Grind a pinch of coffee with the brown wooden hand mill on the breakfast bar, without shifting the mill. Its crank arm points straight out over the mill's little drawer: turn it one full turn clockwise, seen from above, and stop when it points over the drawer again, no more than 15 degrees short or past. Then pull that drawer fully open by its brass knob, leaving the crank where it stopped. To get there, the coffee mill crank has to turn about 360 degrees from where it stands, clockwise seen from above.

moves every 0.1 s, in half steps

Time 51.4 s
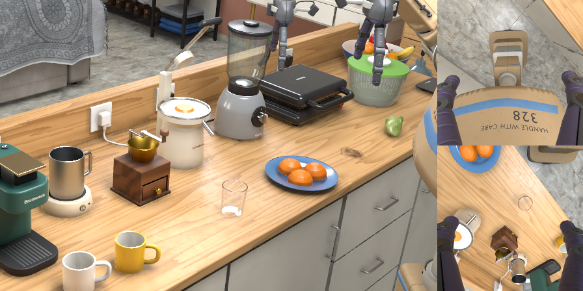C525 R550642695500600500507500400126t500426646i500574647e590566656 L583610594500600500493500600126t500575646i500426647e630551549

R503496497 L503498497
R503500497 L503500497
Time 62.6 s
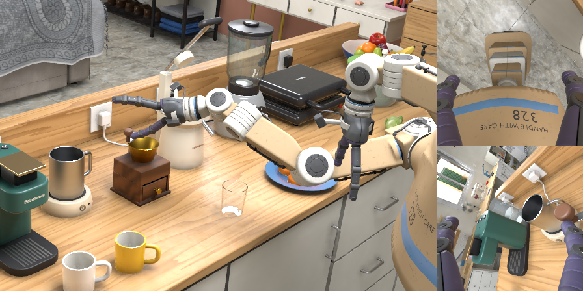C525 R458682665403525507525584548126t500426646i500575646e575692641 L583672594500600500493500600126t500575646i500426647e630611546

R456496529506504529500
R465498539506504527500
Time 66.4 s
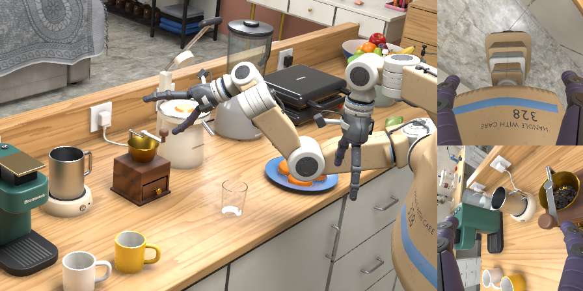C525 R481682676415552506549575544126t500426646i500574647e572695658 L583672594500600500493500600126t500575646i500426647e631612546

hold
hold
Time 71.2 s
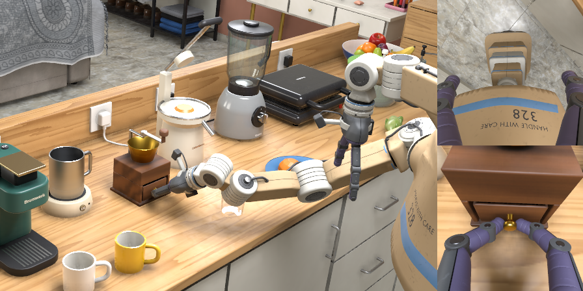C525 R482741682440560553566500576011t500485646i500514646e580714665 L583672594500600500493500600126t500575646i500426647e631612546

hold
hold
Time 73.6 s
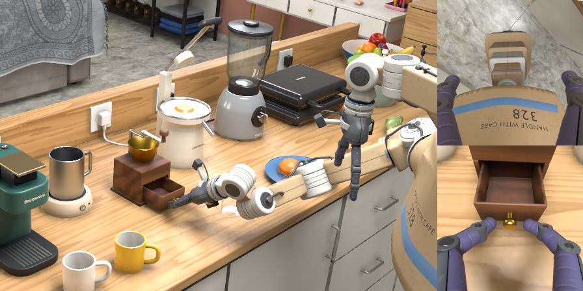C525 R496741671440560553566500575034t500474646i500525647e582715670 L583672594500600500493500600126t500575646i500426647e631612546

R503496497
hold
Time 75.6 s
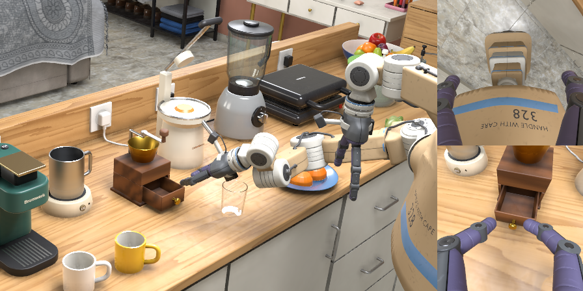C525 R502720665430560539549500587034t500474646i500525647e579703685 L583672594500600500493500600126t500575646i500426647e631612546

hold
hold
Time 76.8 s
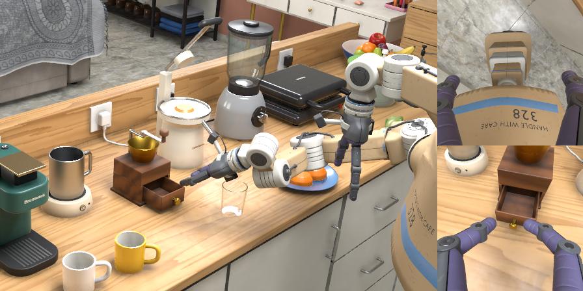C525 R502720665430560539549500587034t500474646i500525647e579703685 L583672594500600500493500600126t500575646i500426647e631612546

hold
hold
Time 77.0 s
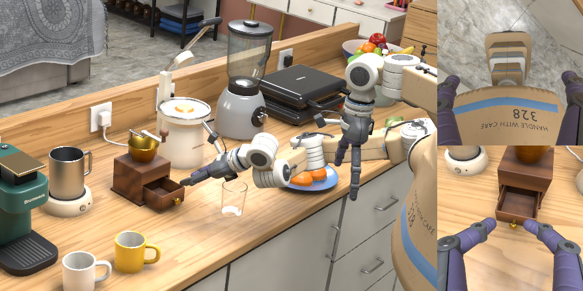C525 R502720665430560539549500587034t500474646i500525647e579703685 L583672594500600500493500600126t500575646i500426647e631612546

done
